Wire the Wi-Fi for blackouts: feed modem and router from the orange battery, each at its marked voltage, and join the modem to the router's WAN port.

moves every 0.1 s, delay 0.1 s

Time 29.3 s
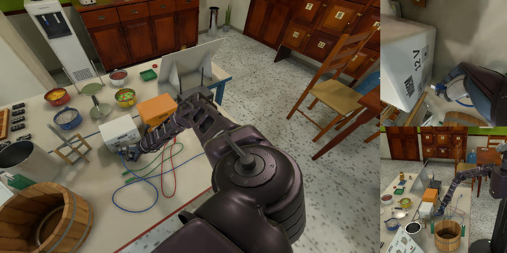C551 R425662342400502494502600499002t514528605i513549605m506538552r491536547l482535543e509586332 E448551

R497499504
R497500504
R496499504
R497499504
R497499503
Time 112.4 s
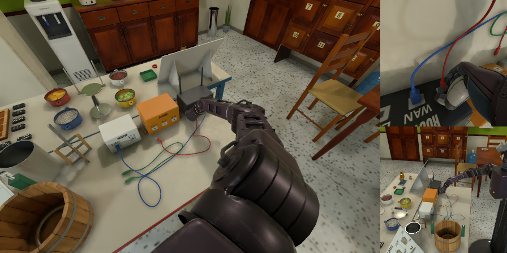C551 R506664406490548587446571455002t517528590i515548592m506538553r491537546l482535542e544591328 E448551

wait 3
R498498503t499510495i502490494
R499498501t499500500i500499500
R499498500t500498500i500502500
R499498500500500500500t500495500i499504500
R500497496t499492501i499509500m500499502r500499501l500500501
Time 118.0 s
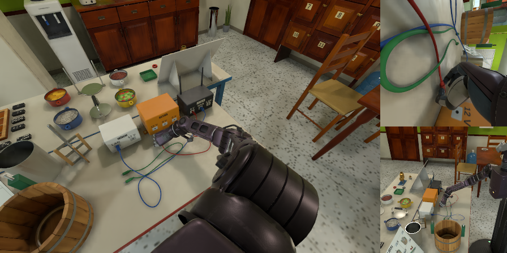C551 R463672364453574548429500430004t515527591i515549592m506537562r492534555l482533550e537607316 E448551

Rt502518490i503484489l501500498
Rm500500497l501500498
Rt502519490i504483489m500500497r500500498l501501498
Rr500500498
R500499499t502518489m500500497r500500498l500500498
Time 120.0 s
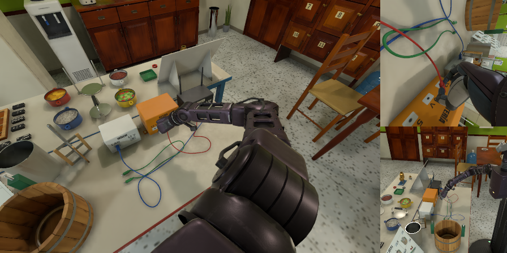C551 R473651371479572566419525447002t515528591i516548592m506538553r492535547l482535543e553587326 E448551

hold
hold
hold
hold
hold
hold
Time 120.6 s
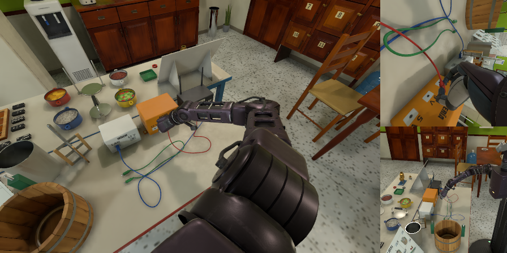C551 R473651371480572567419526448002t515528591i516548592m506538553r492536547l482535543e553586326 E448551

hold
hold
R501505500
R502511503
R502517505
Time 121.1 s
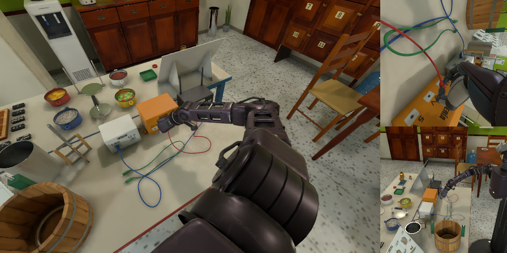C551 R474652371480572567419526448002t515528591i516548592m506538553r492536547l482535543e553587326 E448551

R501521507501499500500
R501521508
R501518508500499500500
R500512506500499500500
R499507504
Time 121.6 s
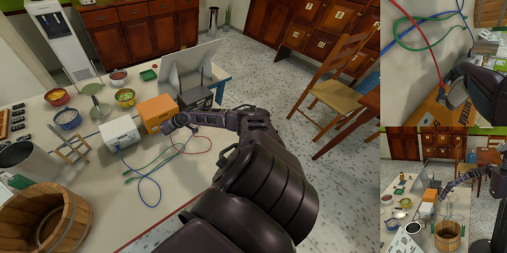C551 R475662375479572566420526446002t515528591i516548592m506538553r492536547l482535543e548593324 E448551

R498502504
R496500505
R496499505
R496500504
R497500503
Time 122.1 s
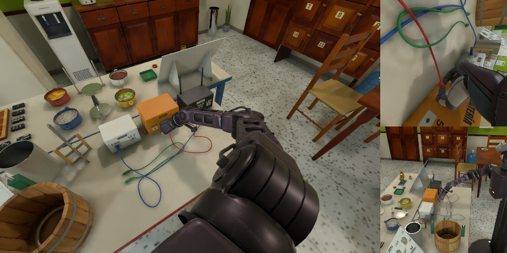C551 R473664378478571566420526446002t515528591i516548592m506538553r492536547l482535543e545595324 E448551

R497499503
R497498503
R497499502
R498499502
R498499503
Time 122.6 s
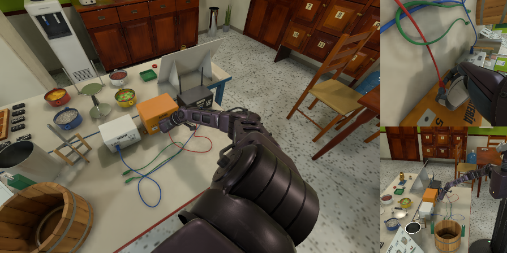C551 R472664380478572566420526446002t516528591i516547592m506538553r492536547l482535543e542596325 E448551

hold
hold
hold
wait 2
R498499503500498500500
R498498504500496499500
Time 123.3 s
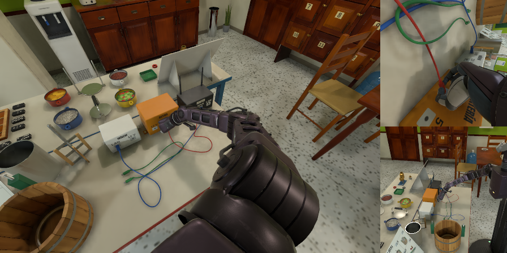C551 R472664380478572566420526446002t516528591i516548592m506538553r492536547l482535543e542596325 E448551

R497498505499496499500
R496498506499496500500
R496498507500497500500
R496499507t500519488i503483488r499501499l500501500
R496499507
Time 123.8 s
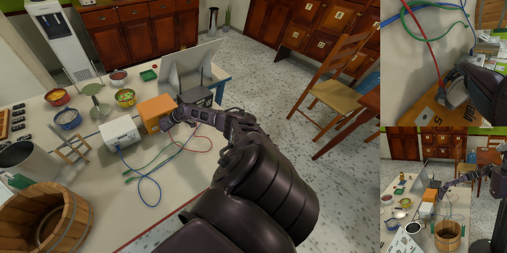C551 R471663382474573564424526440002t518528590i516547592m506538553r492536547l482535543e539597325 E448551

R496499507
hold
hold
hold
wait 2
R498499503t499510495i501490495
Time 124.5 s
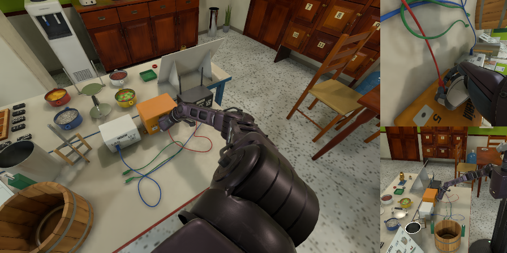C551 R470663383474573564424526440002t518528590i516548592m506538553r491536547l482535543e538597326 E448551

R500500501t500501500i500499500
Rt500498500i500502500
R500499500t500495500i500504500
R501497497t499491501i499509500m500499502r500500501l500500501
R503494493t498494500i499509499m500500505r501497503l501498505
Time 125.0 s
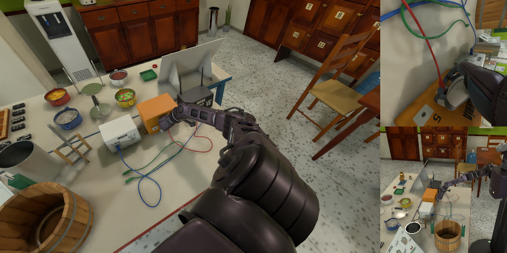C551 R471663382474572564424526440007t518525590i516551592m506538553r491536547l482536543e539597325 E448551

R505491488t498498500i499505500m500500505r500499504l500498504
R506488484499501500500t498501500m500500505r500499506l501498505
R503486482496505499500m499500504r500500505
R499486481493510497500m499499504r500499504
R495488482490514496500l500500501
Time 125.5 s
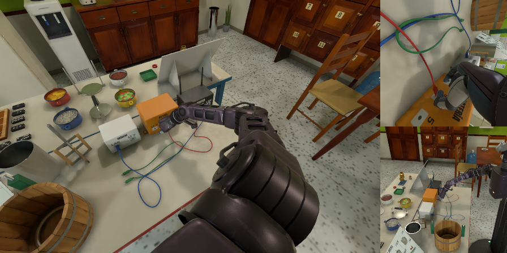C551 R473658375478575563421525443013t515522591i515557592m505537560r492534554l482533549e547592326 E448551

R493492483489515497500m500499502l500500501
R491496484488516497500r500500501
R491497485488515498500e493500502
R490498485488515498500
R491499485488515498500
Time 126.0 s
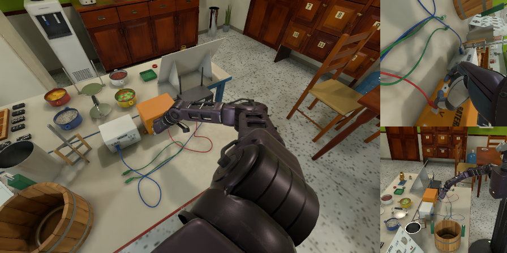C551 R470656367498587550410520461012t515522591i514557592m505536562r492534555l482533550e546589327 E448551

R491500485488516499500
R490500484488516500500
R490500484488515500500
R490500484488515500500
R490500484489515501500
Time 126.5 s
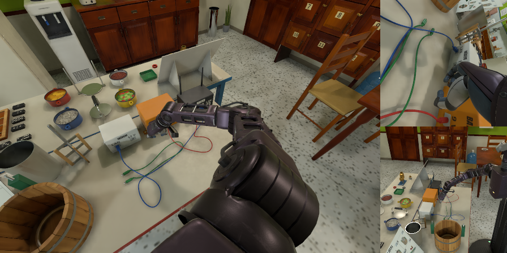C551 R466656359510595529402515484012t515522591i514557592m505536562r492534555l482533550e542592327 E448551

R490500483489515502500
R491501482489516502500
R491501482489516502500
R490501481489515503500
R490501480490516504500
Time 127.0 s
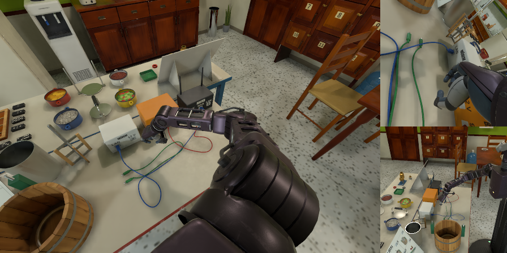C551 R461657350512599506401511509012t515522591i514557592m505536562r492534555l482533550e540596325 E448551

R490501480490516504500
R490502480490516504500
R490502480491516505500
R490502478491516505500
R490502477491516506500
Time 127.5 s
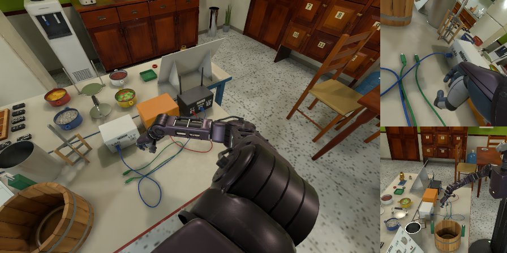C551 R455658339502599486407507536012t515522591i514557592m505536562r492534555l482533550e540602321 E448551

R489502478492516506500
R489502478493516506500
R489503477493516506500
R489504477493516507500
R489505477493516508500
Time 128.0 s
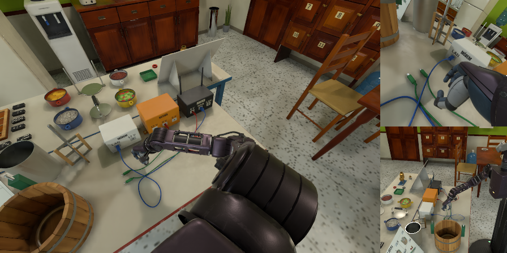C551 R449659327486595474420505560012t515522591i514557592m505536562r492534555l482533550e540610312 E448551

R490507478494516508500
R490509479495516508500
R491513483496516508500
R492515486497514508500
R496511491499508505500
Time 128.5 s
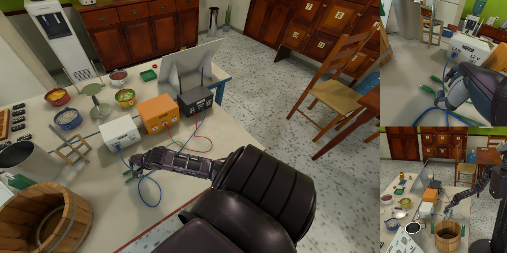C551 R444664318464589472440501580012t515522591i514557592m505536562r492534555l482533550e539621296 E448551

R498504497500503502500
hold
hold
hold
hold
R496503496
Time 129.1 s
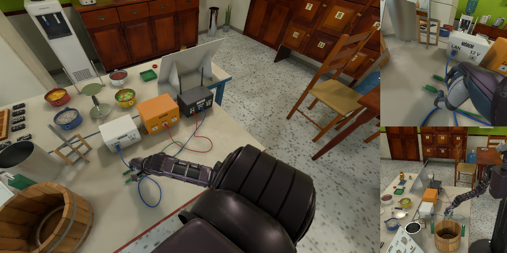C551 R443665317460587473444500583012t515522591i514557592m505536562r492534555l482533550e539624290 E448551

R491506493
R487510490
R486513490
R490513492500499500500
R495511497
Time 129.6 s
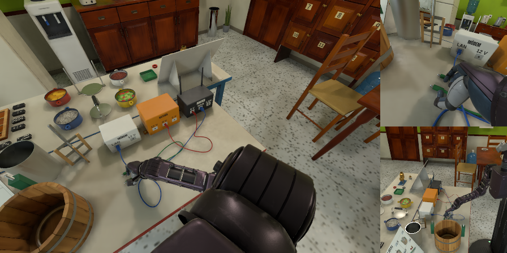C551 R438669313460588473444500583012t515522591i514557592m505536562r492534555l482533550e534626287 E448551

R499508499
R500506499
hold
hold
hold
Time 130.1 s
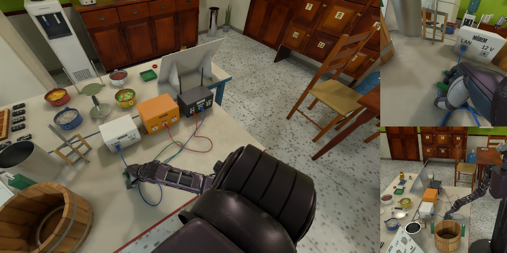C551 R437673313460587472443500582012t515522591i515557592m505536562r492534556l482533550e533626286 E448551

hold
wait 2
Rt499505500i500495500
Rt500505500
Ri501495500
Ri501495500
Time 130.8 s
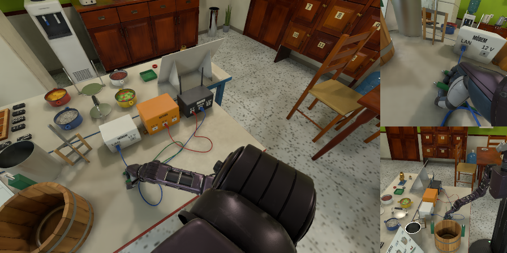C551 R437673313460587472443500582008t514525591i515554592m505536562r492534556l482533550e533626286 E448551

Ri501495500
Rt499496500i500495500
Rt500497500i500498500
Rt500506497i501493496m500500499r500500499l500500499
R500499499t501512495i502490494m500500497r500500497l500500498
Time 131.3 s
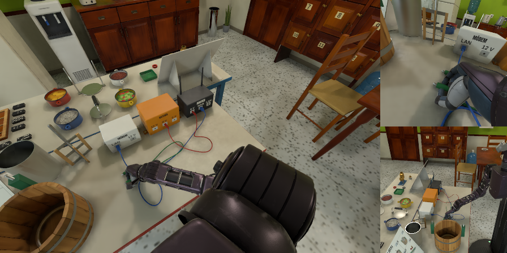C551 R437673313460587472443500582005t515524591i515548592m505536562r492534556l482533550e533626286 E448551

Rt501510496i502492495l501500498
Rt501509496i501492496m500500497l501500498
R499500500t501509496m500500497r500500498l501501498
Rt501510496i501491495r500500498
Ri502490495m500500497r500500498l500500498
